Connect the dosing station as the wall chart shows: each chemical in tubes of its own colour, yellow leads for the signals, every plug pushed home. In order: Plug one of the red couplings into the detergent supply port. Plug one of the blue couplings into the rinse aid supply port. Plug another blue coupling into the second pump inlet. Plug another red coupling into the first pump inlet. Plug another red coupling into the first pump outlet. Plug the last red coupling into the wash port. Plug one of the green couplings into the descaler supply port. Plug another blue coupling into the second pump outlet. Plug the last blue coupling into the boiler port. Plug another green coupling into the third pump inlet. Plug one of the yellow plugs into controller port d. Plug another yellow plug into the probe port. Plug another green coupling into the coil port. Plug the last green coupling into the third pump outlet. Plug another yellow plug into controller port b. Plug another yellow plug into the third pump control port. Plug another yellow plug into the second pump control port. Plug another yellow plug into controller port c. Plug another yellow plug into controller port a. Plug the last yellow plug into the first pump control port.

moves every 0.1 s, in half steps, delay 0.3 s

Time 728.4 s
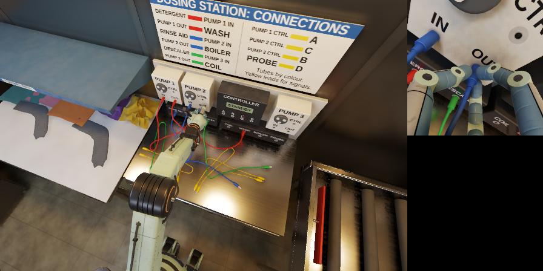C561 R494707400522534591597488481008t500487645i509505644m489507644e465632276

Rt500505498i495499498m504496498
Rt500504498i496499498m503496498
Ri497499498
R502500498t500503499i498499499m502497499
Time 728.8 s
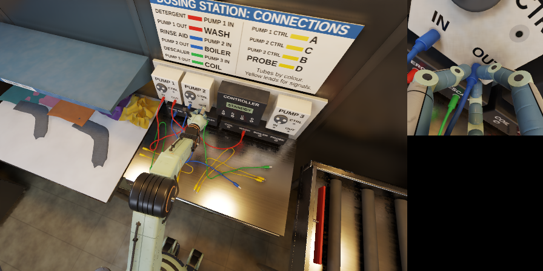C561 R494708400522535591597488481010t500485646i510505645m488508645e465632276

R502494496t500501500i499500500m501499500
R504486494502500500500t500499500i501501500m499501500
R507476489t500498499i503502500m498502499
R511468483502502498500t500497499i504502500m497502499
R517464467502504498500i504502501
R522460454502508500500i504503501m497501501
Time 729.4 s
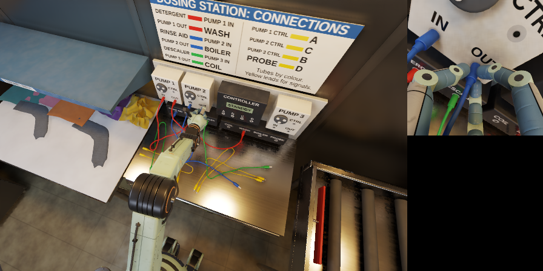C561 R494707399522534591597488481013t500483647i510505645m487508646e465631275

R525464442504516504500t500499500i504503501
R525476438507526507500i503502501m498501501
R528486434507532509500i502501501
R532494430505534508500t500499501
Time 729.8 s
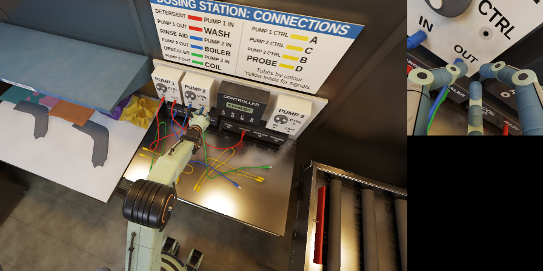C561 R498699392525533591597488477020t500480646i514508645m484510645e464625268

R533500424501536506500
R533508423500536504500
R535514423498536504500
R534516427494536503500
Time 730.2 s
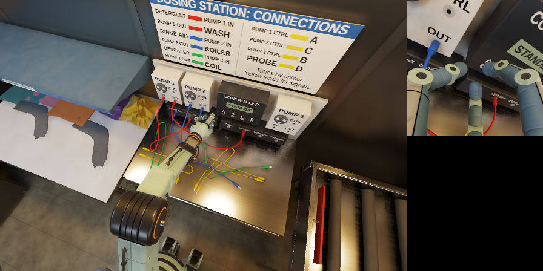C561 R505695377542530585590495457024t500480646i517510646m483511646e462619260

R534520427492538503500
R534522429492536503500
R534528435490536503500
R534534435488536505500
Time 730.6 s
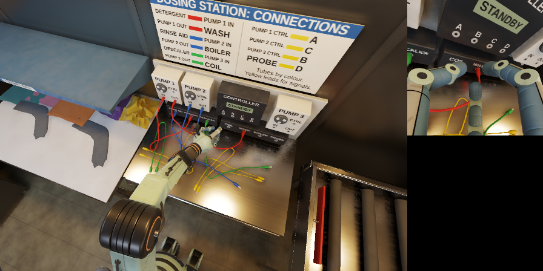C561 R513697360562533571576497435025t500479647i517510646m482511646e460615255

R529536438488534505500
R529536442488534505500
R529536446486536505500
R526538452485534507500
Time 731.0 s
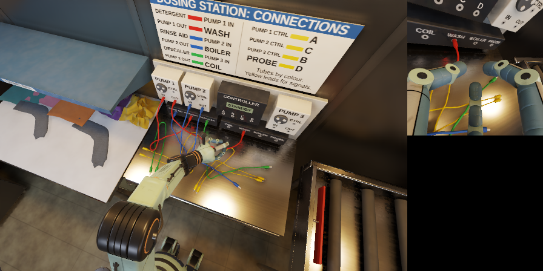C561 R520703344577539550557494418025t500479647i518510646m482511646e459615255

R524540458487532507500
R525542460487534507500
R525542464487534509500
R521540468487532509500
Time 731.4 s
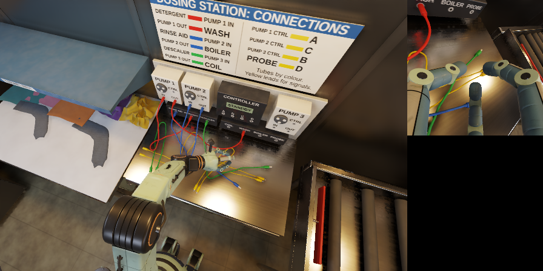C561 R527711332585546526535487407025t500479647i518510646m482511646e461617258

R518540471487532511500
R518540473489532511500
R516540477491532513500
R514538481493530513500
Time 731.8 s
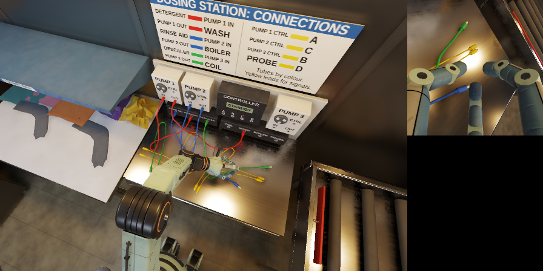C561 R532720323585553500513480403025t500479647i518510646m482511646e464623266

R511538485495530516500
R511538487496530518500
R509536493496530518500
R508534495498526518500
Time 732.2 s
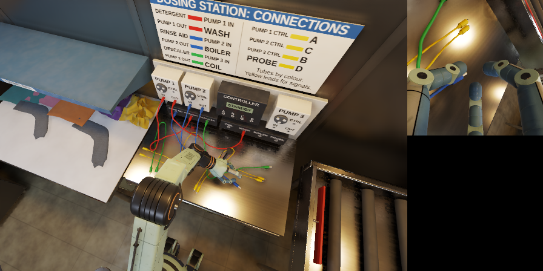C561 R535729317577560477492473404025t500479647i517510646m482511646e468630273

R506530497499520516500
R504526496497516512500
R502526500497508506500
R500524500498502502500
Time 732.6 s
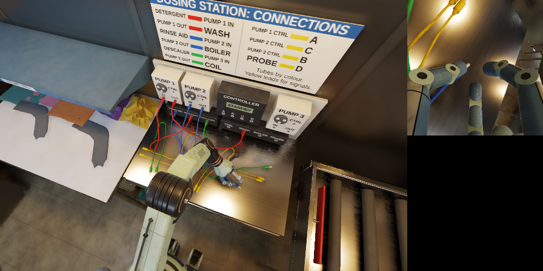C561 R537737314561569460475469408025t500479647i518510646m482511646e474637278

R500516500
R500504500498500500500
hold
R500500500
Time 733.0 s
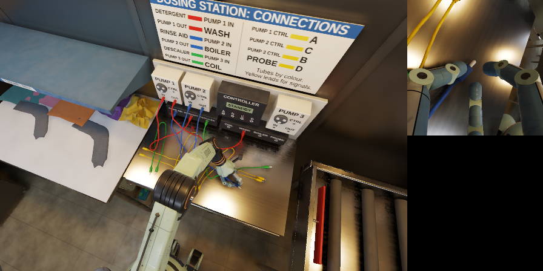C561 R537743314554571454470465411025t500479647i518510646m482511646e477642281

R500502500
R500510500
R500518500
R500520500
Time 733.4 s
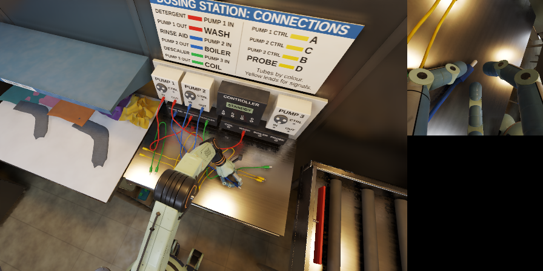C561 R537744314554571454470465411025t500479647i518510646m482511646e477643282

R500516500502502500500
R500512500
R502508500
hold
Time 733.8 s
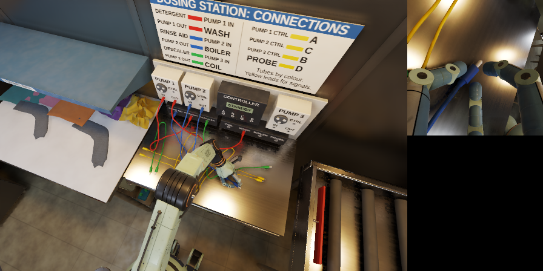C561 R537747314554571454470465411025t500479647i518510646m482511646e478645283

Rt500499500
hold
Rt500498500
Rt500504500i496498500m504497500
R500504500
R498506498i496498500
Rt500503501i496498500m504498500
